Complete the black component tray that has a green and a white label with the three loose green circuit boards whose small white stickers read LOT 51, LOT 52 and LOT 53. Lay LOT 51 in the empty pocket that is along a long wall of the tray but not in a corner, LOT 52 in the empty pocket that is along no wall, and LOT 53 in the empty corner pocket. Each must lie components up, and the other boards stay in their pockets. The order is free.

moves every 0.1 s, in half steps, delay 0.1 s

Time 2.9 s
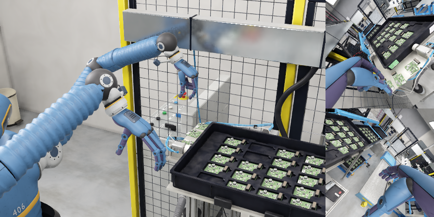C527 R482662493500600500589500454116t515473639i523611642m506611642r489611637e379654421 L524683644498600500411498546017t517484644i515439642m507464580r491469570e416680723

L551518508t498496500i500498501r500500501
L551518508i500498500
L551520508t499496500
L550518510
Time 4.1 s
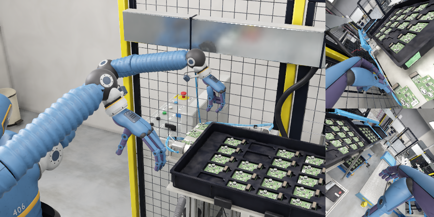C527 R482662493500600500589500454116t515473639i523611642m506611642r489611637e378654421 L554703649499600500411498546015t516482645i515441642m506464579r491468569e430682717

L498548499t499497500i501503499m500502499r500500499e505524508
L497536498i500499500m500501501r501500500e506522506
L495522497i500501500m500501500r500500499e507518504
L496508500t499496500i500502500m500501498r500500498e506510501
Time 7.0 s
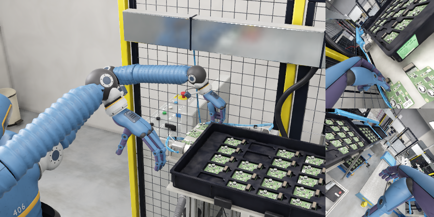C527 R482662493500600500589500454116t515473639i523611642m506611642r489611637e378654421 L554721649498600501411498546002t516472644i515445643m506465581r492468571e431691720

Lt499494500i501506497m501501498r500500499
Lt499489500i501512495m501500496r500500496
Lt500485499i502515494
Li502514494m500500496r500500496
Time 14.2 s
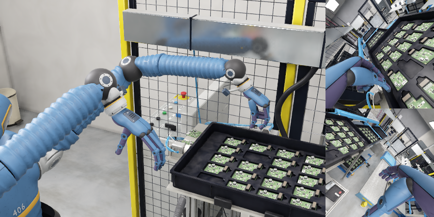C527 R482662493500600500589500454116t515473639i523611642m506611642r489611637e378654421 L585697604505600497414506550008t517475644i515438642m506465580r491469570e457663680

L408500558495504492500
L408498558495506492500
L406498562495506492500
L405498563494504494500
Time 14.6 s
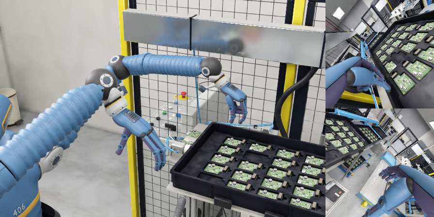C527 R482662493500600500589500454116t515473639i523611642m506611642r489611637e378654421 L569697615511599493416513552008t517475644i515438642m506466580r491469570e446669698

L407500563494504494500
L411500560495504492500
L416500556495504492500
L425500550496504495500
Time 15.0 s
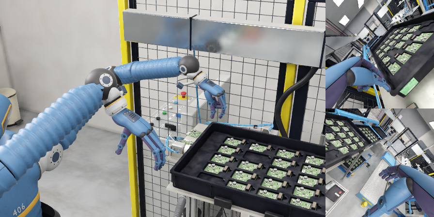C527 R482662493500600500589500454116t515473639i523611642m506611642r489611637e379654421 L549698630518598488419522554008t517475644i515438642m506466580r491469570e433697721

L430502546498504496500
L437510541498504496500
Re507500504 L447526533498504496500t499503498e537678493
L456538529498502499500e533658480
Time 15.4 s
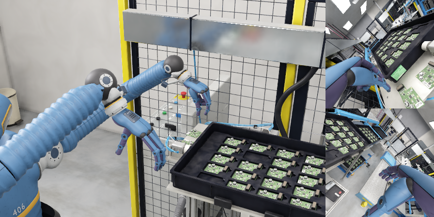C527 R482662493500600500589500454116t515473639i523611642m506611642r489611637e379654421 L538700637522596485421527555008t517475644i515438642m506466580r491469570e435722726

L469552523500500500500e516626482
L483560513
L494556506
R495496497 L500540500
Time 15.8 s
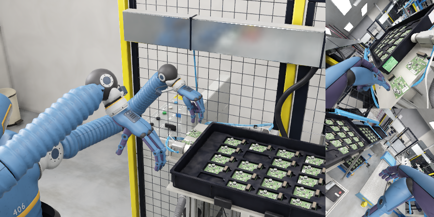C527 R482662493500600500589500454116t515473639i523611642m506611642r489611637e378654421 L533712641523596483422528556006t517472644i515438642m506465581r491469570e440751721

L498520499
hold
hold
R496496500
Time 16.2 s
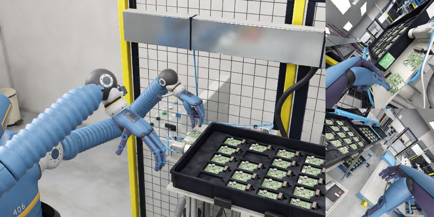C527 R482662493500600500589500454116t515473639i523611642m506611642r489611637e378654421 L533716641523596484422528556006t517472644i515438642m506465581r491469570e440757720

hold
hold
Lt502496499i502496500
Lt506468495i504492500
Lt505467495i504486503
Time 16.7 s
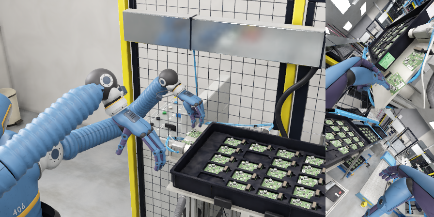C527 R482662493500600500589500454116t515473639i523611642m506611642r489611637e378654421 L534716641522596484422528556000t520462643i517434642m506465582r491469570e440757720

Lt504473495i504486503m500500499
Lt502487497i503486502
Lt501493499i502486501
Lt500496499i501486500
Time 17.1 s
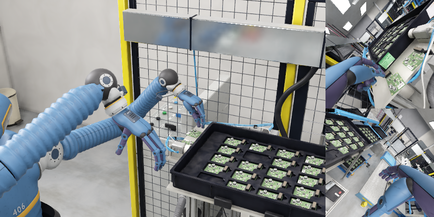C527 R482662493500600500589500454116t515473639i523611642m506611642r489611637e378654421 L533716641522596484422528556000t524433638i522415646m506465581r491469570e440757720

Li501488499
Li501490498
Li500490498
Lt500501500i500491498
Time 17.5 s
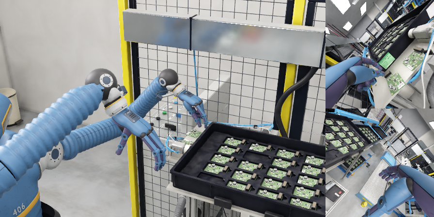C527 R482662493500600500589500454116t515473639i523611642m506611642r489611637e378654421 L533716641522596484422528556000t524430638i523400644m506465581r491469570e440757720

Lt500497499
Lt501495499m501500500
L498502499t500498499
L499514497t500499499
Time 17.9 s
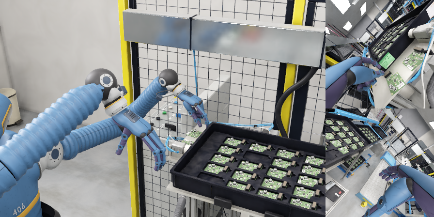C527 R482662493500600500589500454116t515473639i523611642m506611642r489611637e378654421 L534716641522596484422528556000t524427636i523394643m507465581r491469570e440757720

L501524498t500498499
L501526498
L498522499
L497520498t500499500
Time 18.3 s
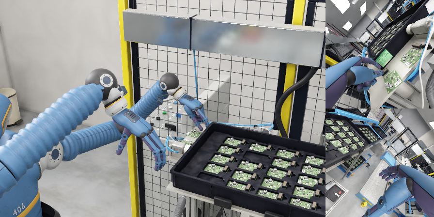C527 R482662493500600500589500454116t515473639i523611642m506611642r489611637e379654421 L534722641522596484422528556000t525425635i523394643m507466581r491469570e440764719

L497512498
L497504498t500502501
Lt499503501
Lt500502501
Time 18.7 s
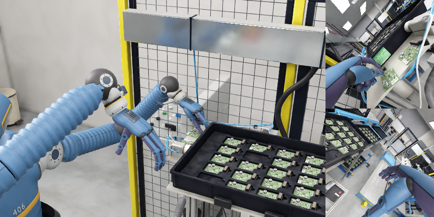C527 R482662493500600500589500454116t515473639i523611642m506611642r489611637e378654421 L534724640522596484422528556000t524427636i523394643m507466581r491469570e440766718

hold
Lt501499499i501504500
Lt500501500i502507501
Lt500501500i503507501
Lt500498500i501507501
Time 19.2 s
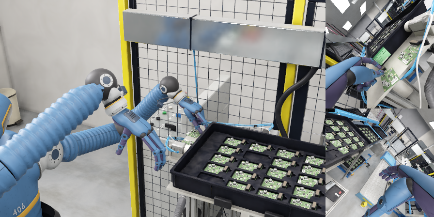C527 R482662493500600500589500454116t515473639i523611642m506611642r489611637e378654421 L534724640522596484422528556000t525427636i524399643m507466581r491469570e440766718

Lt500498500i500507501
Lt500499500i500507501
Lt499502501i499507501
Lt500498499
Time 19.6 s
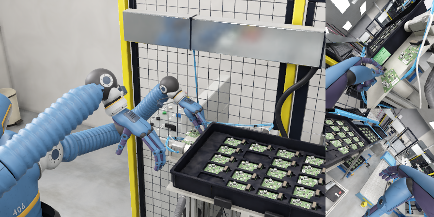C527 R482662493500600500589500454116t515473639i523611642m506611642r489611637e378654421 L534724640522596484422528556000t525428637i525405644m507466581r491469570e440766718

Lt499498499
Lt500498499
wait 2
L498496499
L499492497
L499476497
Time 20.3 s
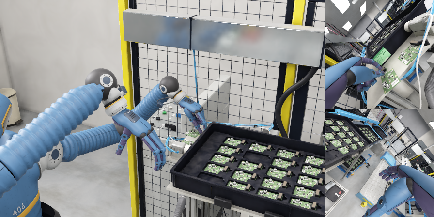C527 R482662493500600500589500454116t515473639i523611642m506611642r489611637e379654421 L534724640523596484422528556000t524428637i525406645m507466581r491469570e440766718

L498456499
L496430500
L494414499
L495416497
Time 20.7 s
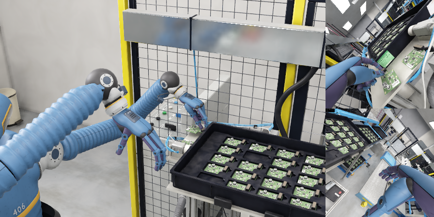C527 R483662493500600500589500454116t515473639i523611642m506611642r489611637e378654421 L535717640522596484422527556000t524429637i525407645m507466581r491469570e440757720

L497428498
L498450499
L497466501
hold
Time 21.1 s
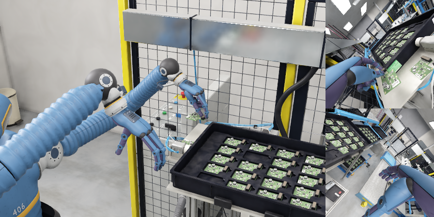C527 R482662492500600500589500454116t515473639i523611642m506611642r489611637e379654421 L535702640522596484422527556000t524429637i525407645m507466581r491469570e439738724

hold
L497496498
hold
hold
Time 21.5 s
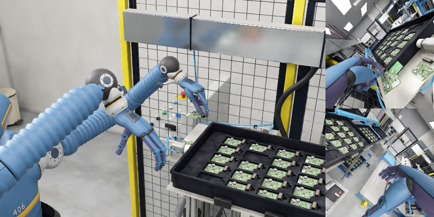C527 R483662493500600500589500454116t515473639i523611642m506611642r489611637e378654421 L535701640522596484422527556000t524429637i525407645m507466581r491469570e439737724

hold
L504496490
L515496479
L530494462500498500500
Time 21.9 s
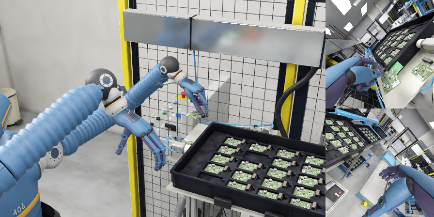C527 R482662493500600500589500454116t515473639i523611642m506611642r489611637e378654421 L535701640522596484422527556000t524429637i525407645m507466581r491469570e438736724

L541494448498496499500
L551494435498494499500e482352491
L559494426498492499500e497344470
L567494417498492499500e514350450
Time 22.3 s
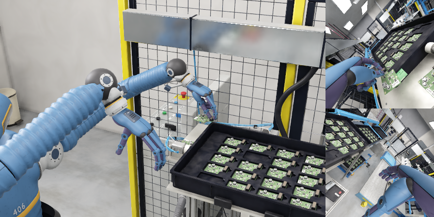C527 R482662493500600500589500454116t515473639i523611642m506611642r489611637e378654421 L546701628522596485420527553000t524429637i525407645m507466581r491469570e434703723

L572494413497492501500
L576496411497494501500
R497498501 L576496411498494499500
L574496410497492498500
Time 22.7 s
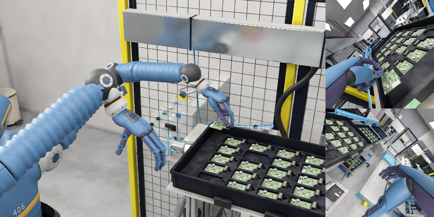C527 R482662492500600500589500454116t515473639i523611642m506611642r489611637e379654421 L561701610521597486417526549000t524429637i525407645m507466581r491469570e441676707

L572494410497492498500
L572494410498492499500
L571498412498492499500
L560518424498494499500
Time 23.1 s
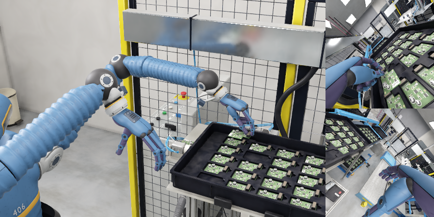C527 R482662493500600500589500454116t515473639i523611642m506611642r489611637e379654421 L575701594521597486414525545000t524429637i525407645m507466581r491469570e450665691

L545544446498496499500
L523550470
L507542488
L497522498
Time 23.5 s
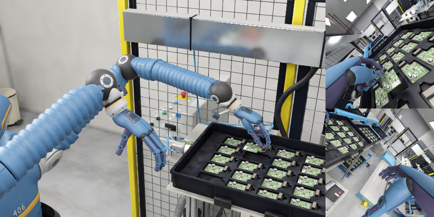C527 R483663492500600500589500454116t515473639i523611642m506611642r489611637e379654421 L586708582521597486413525542000t524429637i525407645m507466581r491469570e458662678

hold
L495496497
hold
hold
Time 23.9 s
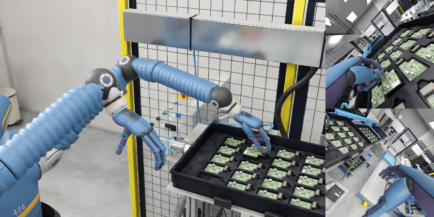C527 R482662493500600500589500454116t515473639i523611642m506611642r489611637e378654421 L586712582522597486413526542000t524429637i525407645m507466581r491469570e459662678

hold
R496496500
L496494502
hold
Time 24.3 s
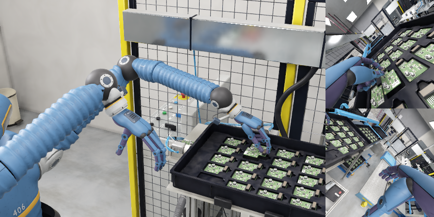C527 R482662493500600500589500454116t515473639i523611642m506611642r489611637e379654421 L586712582522597486413526542000t524429637i525407645m507466581r491469570e459663678

hold
L497496498
hold
hold
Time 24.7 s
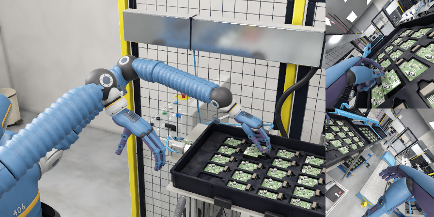C527 R482662493500600500589500454116t515473639i523611642m506611642r489611637e378654421 L586712582522597486413526542000t524429637i525407645m507466581r491469570e459663679

L496508500500498500500
L497520498500496500500
L497524498
L497518498
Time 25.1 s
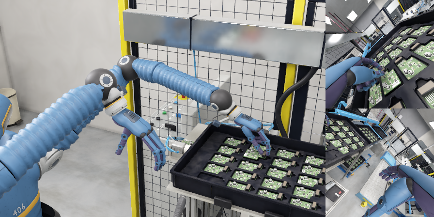C527 R482662493500600500589500454116t515473639i523611642m506611642r489611637e378654421 L586716582522597486412526540000t524429637i525407645m507466581r491469570e459662678

L496510500
hold
hold
hold
L497496498
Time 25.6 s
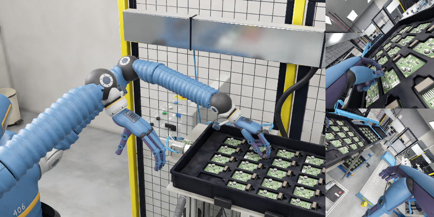C527 R482662493500600500589500454116t515473639i523611642m506611642r489611637e378654421 L586718582522597486412526540000t524429637i525407645m507466581r491469570e459663678

L498496496
L496496495
hold
hold
hold
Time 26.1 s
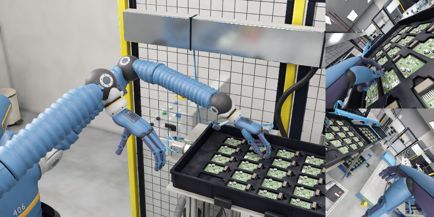C527 R482662493500600500589500454116t515473639i523611642m506611642r489611637e379654421 L586718582522597486412526540000t524429637i525407645m507466581r491469570e459663678

Lt501498499i500493499
Li499493499
Li498493499
L497496498t500498499i499495499
Lt500499500
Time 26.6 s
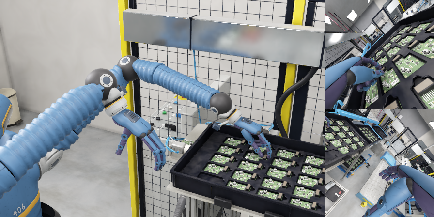C527 R482662493500600500589500454116t515473639i523611642m506611642r489611637e378654421 L586718582522597486412526540000t525427636i524400644m507466581r491469570e459663678

Li502495499
Lt500501501i503495500
Li503496500
Li503496500
Li502494499
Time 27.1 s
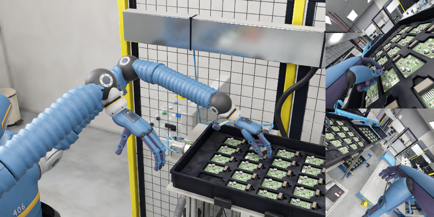C527 R482662493500600500589500454116t515473639i523611642m506611642r489611637e379654421 L586718582522597486412526540000t525427636i525400644m507466581r491469570e459663678

Lt500499500i501493499
Li499493499
Li498493499
L498486499t499503501i497489498
